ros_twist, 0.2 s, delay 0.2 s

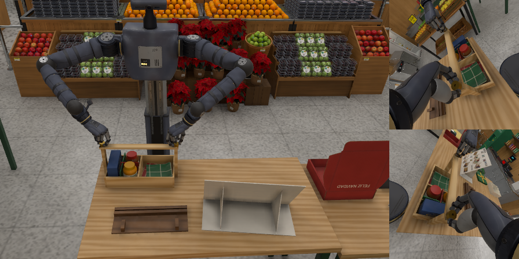R 454 -225 220, 0 0 -100, 26 97 0, 19, tips 15 30 124, 23 64 125, 5 63 124, -10 43 56, -22 42 51. L 450 144 220, 1 1 -100, -16 99 0, 19, tips 16 -29 124, 24 -63 125, 6 -63 125, -10 -43 56, -22 -42 51. Base. Camera 1832 193 1231, -83 3 -56, 1 100 2

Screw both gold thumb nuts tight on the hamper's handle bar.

right_twist: {linear: {x: -0.004, y: 0.004, z: 0.000}, angular: {x: -0.01, y: 0.02, z: -1.14}}
right_gripper: {position: 0.004}
right_thumb: {thumb_x: 0.000, thumb_y: 0.000, thumb_z: 0.000}
right_index: {index_x: 0.000, index_y: 0.000, index_z: 0.000}
right_middle: {middle_x: 0.000, middle_y: 0.005, middle_z: 0.000}
right_ring: {ring_x: 0.000, ring_y: 0.000, ring_z: 0.000}
right_little: {little_x: 0.000, little_y: 0.000, little_z: 0.000}
left_twist: {linear: {x: -0.002, y: 0.002, z: 0.003}, angular: {x: 0.00, y: 0.01, z: -1.18}}
left_gripper: {position: 0.004}
left_thumb: {thumb_x: 0.000, thumb_y: 0.000, thumb_z: 0.000}
left_index: {index_x: 0.000, index_y: 0.000, index_z: 0.000}
left_middle: {middle_x: 0.000, middle_y: 0.000, middle_z: 0.000}
left_ring: {ring_x: 0.000, ring_y: 0.000, ring_z: 0.000}
left_little: {little_x: 0.000, little_y: 0.000, little_z: 0.000}
cmd_vel: {linear: {x: 0.000, y: 0.000}, angular: {z: 0.00}}
